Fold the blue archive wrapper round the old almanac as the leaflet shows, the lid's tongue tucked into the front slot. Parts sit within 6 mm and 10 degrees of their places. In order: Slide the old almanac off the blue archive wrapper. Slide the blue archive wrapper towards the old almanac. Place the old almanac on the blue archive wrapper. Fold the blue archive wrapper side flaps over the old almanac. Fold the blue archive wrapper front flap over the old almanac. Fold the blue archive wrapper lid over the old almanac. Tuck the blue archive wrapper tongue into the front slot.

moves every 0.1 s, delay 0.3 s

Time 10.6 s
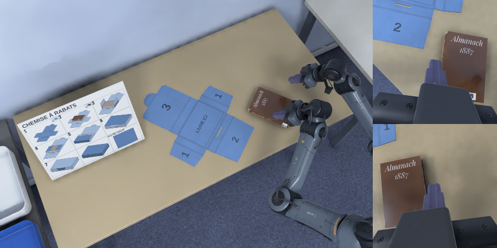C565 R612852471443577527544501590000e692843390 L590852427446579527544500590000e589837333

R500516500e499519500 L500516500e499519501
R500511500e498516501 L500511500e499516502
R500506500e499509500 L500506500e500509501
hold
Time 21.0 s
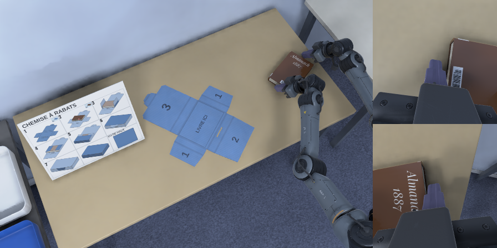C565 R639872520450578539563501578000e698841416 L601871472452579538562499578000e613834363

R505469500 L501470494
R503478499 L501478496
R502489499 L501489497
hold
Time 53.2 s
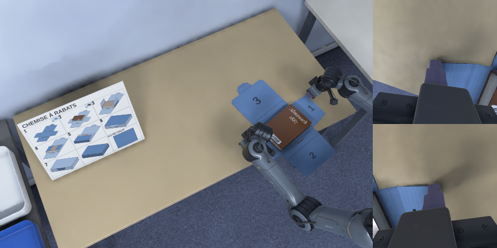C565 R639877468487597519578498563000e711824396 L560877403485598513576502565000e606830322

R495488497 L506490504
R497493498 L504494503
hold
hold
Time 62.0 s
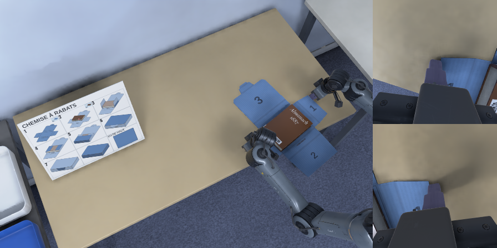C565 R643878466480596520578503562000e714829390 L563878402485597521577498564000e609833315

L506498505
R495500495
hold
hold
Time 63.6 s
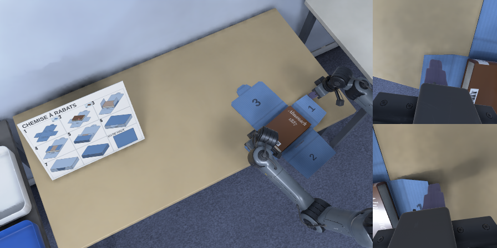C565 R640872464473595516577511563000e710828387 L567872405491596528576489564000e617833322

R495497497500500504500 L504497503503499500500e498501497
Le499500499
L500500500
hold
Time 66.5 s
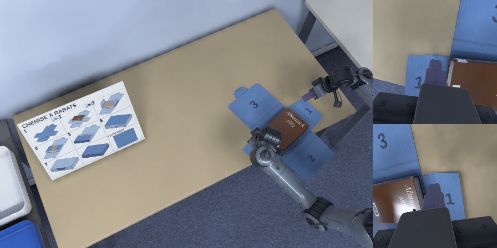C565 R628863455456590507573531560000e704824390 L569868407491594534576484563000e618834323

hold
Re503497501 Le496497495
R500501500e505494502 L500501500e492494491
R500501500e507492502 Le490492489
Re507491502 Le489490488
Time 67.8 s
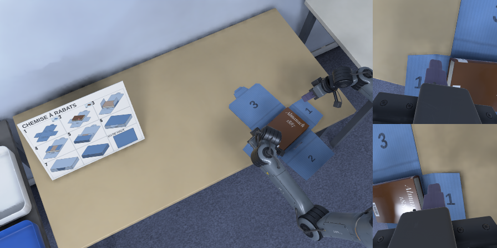C565 R628863455456589507573531561000e711815393 L569868407491594534576484563000e609823312

Re504480503 Le494478494
Re503479503 Le495478496
Re502479503 Le495479497
Re501481502 Le496481498
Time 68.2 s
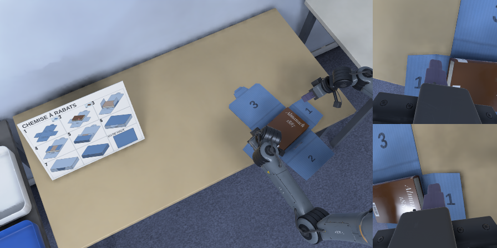C565 R628864455456589507573532561000e714806394 L569868407491594534576484563000e605813309

R501499500e500483502 L500499500e497483499
Re500485502 Le498486500
Re499488502 Le499489500
Re499491501 Le499491500
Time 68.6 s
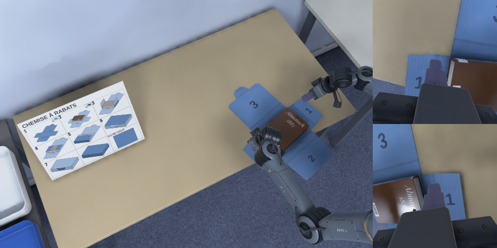C565 R628864455456589507573532561000e715797395 L569868407491594534576484563000e603803307

L500499500
hold
hold
hold
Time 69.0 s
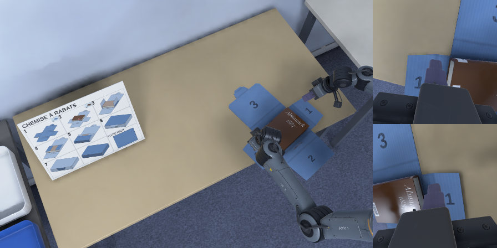C565 R628863455456589507573532561000e715791396 L569868407491594534576484563000e603798307

hold
R501499501 L501500502 B500500501
R503499502500501500500 L503500504500501500500 B500500504
R506500503 L504499505500502500500 B500500506
R508500503500502500500 L505499506500502500500 B500500508
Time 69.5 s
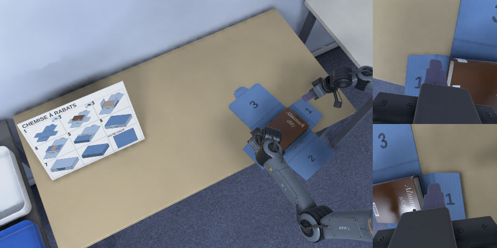C565 R628863455456589507573532561000e715791396 L569868407491594534576484563000e602798307

R510500504 L507500509500502500500 B500500510
R512500505499502500500 L508500511500502500500 B500500512
R514500507499503500500 L510500512500503500500 B500500514
R516500507500504500500 L511500513500503500500 B500500516
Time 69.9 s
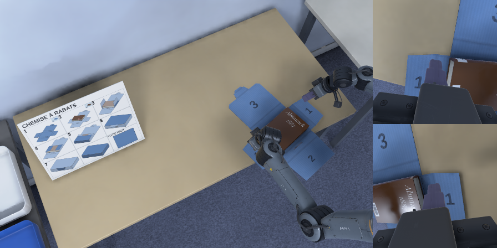C565 R628863455456589507573531561000e715792396 L569868407491594534576484563000e603798308

R517500507500504500500 L511499515500504500500 B500500518
R518500507500504500500 L512500516500504500500 B500500519
R519499509500504500500 L513500517500504500500 B500500520
R522500510500504500500 L515500518500504500500 B500500521
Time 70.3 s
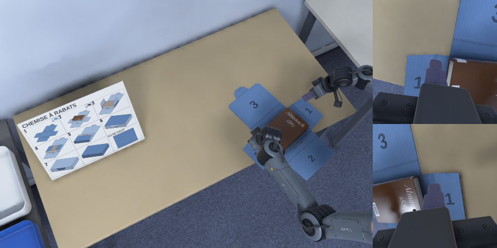C565 R629863455456589507573532560000e715793396 L569868408491594534576484563000e604797308

R522500510500504500500 L515500518500504500500 B500500522
R522500509500504500500 L515499519500505500500 B500500523
R522500509500505500500 L515499519500505500500 B500500523
R522500510500505500500 L515500519500505500500 B500500523
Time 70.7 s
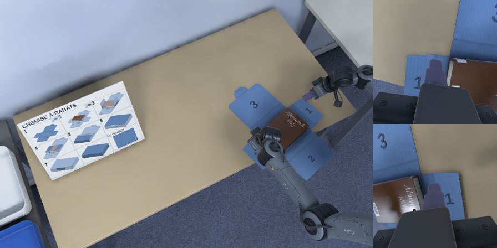C565 R629863455456589506573532560000e716796397 L570868408491594534576484563000e605795309

R523500510500505500500 L516500520500505500500 B500500523
R522500510500505500500 L515500519500504500500 B500500523
R522501509500504500500 L515500518500504500500 B500500523
R521500508500504500500 L514500517500504500500 B500500522
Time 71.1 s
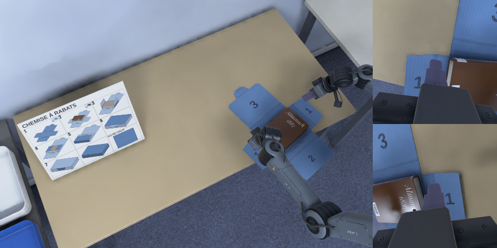C565 R629863455456589507573532560000e716797397 L569868408492594534576484563000e606794309

R520500508500504500500 L514499518501504500500 B500500521
R519500509500504500500 L513500517500504500500 B500500520
R518500508500504500500 L512500515500504500500 B500500518
R516500507500503500500 L510499514500503500500 B500500516
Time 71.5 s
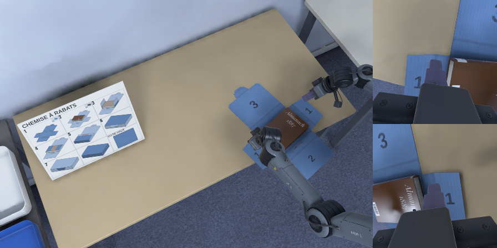C565 R628863455455589507573532560000e716799397 L569868408491594534576484563000e608792310

R514501506500503500500 L510500512500503500500 B500500515
R512500506500503500500 L509500511500503500500 B500500514
R511499505500502500500 L507500509500502500500 B500500512
R509500503500502500500 L506500508500502500500 B500500509
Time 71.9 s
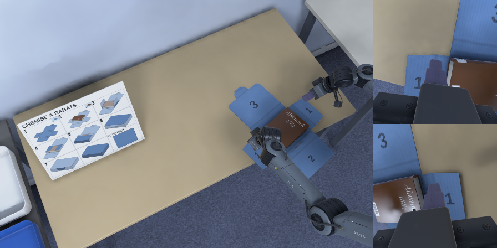C565 R629863455455589506573532561000e716800397 L569868408491594534576484563000e609790311

R507500503 L505500506e499495505 B500500507
R504500502 L503500503500501500500 B500500505
R502500502
L500500501
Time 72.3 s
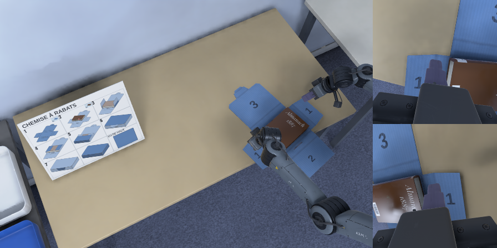C565 R628863455455589507573532560000e716800397 L569868408491594534576484563000e610788312

hold
hold
hold
L500500499
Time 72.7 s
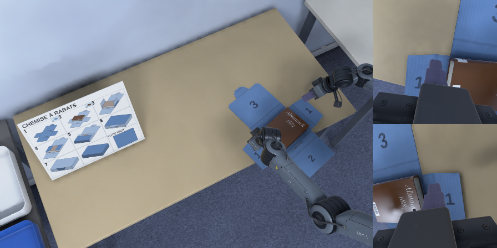C565 R629863455455589506573532561000e716800398 L569868408491594534576484563000e609787312

hold
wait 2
R510504498500499496500 L501502488500500498500
R521509495499498491500 L502504475500500495500
R532514491499498487500 L502507460500500493500
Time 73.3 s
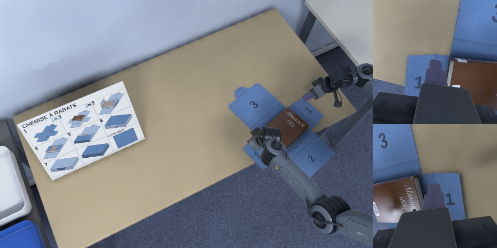C565 R628863455455589506573532561000e716800398 L569868408491594534576484563000e609787312

R539516490499498484500 L501507454500500492500
R541518490499497483500 L502510451500500491500
R537520491499497483500 L503512456500500490500
R524521492498498486500 L503517471500501490500
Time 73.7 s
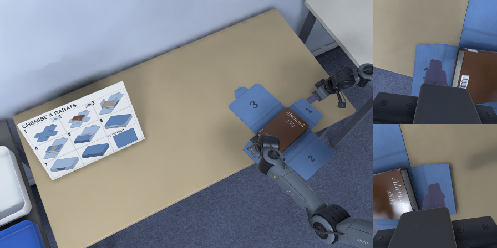C565 R637867453466594505575524562000e718800398 L570869398497594535575479563000e610792304

R509520494498499490500 L504520488501501492500
R500515497500500494500 L505517500
R498510497500500498500 L506512504500500499500
R496505494 L507507505
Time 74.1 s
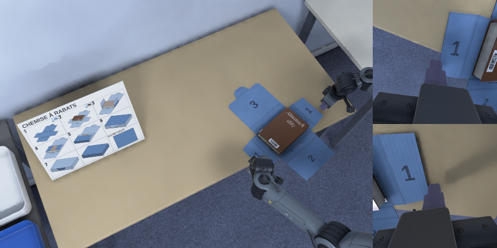C565 R652875449489599502576507565000e721800398 L571876379511593535571469563000e612795294

R493504493501500501500 L506502506
R493503493505500506500 L504500503
R493502493509500512500 L502499501
R493501492510500515500 L502498501501500501500
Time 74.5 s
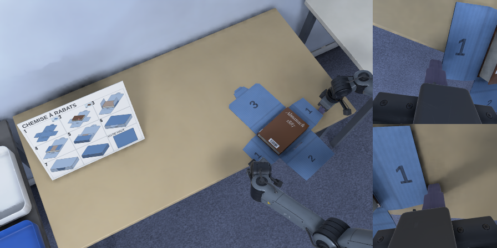C565 R652879448495600503576502565000e720800400 L574881381514592535570465562000e612794297

R493501492508500516500 L502496502503499502500
R492500492501500516500 L502494502504499502500
R492500491493500516500 L502493501504499502500
R491498491490500516500 L502492502505498502500
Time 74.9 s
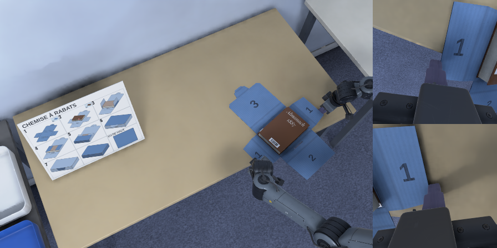C565 R652879448483597515576503565000e732800399 L575881381513593535571466562000e612795296

R491497490490500516500e502501495 L504491503505498501500
R491494491491501515500 L507492504506499500500
R492493492493501512500 L508493507507499499500
R492496492495500508500 L508496506
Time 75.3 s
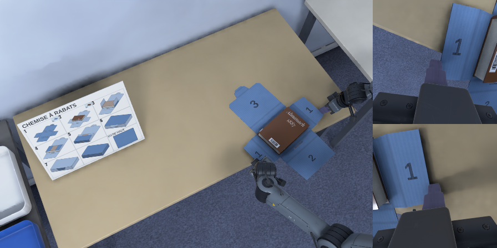C565 R651878447463592511574522564000e738800396 L574878381508591541570466562000e615797291

L507499505
hold
hold
R493498493497499503500 L507499506503500497500
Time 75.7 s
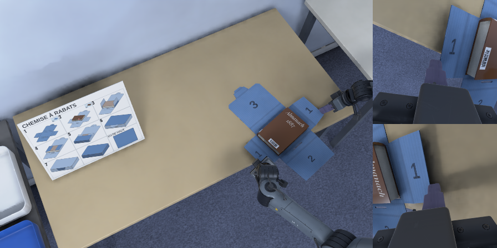C565 R650876446450587504571538560000e739800395 L575875381507588547569462561000e618799288

R493495493494498505500 L507496507505500495500
R492494493494499507500 L508496507507500494500
R494494495495501507500 L505495504507499495500
R496493494496501507500 L504495502506499496500
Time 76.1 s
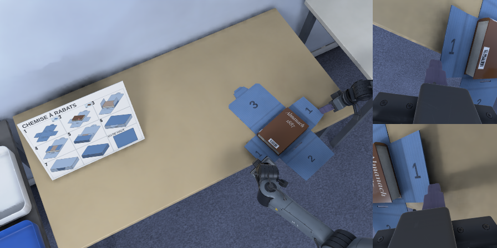C565 R650875446449586503570540559000e739800395 L575874382508588548569460561000e618799288

R495493494497501507500 L504495503506499496500
R494494494497501507500 L504496503505499496500
R494495494498501506500 L504497503504499498500
R493498495 L505499504503499499500
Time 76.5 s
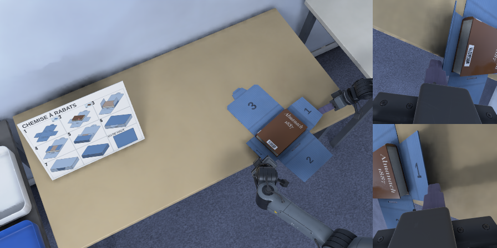C565 R647872444441581497566550556000e739800395 L577872384514582556565450557000e619799289

R493502495501501502500 L506502505502498500500
R495502497 L504503504501499501500
R499501498
hold
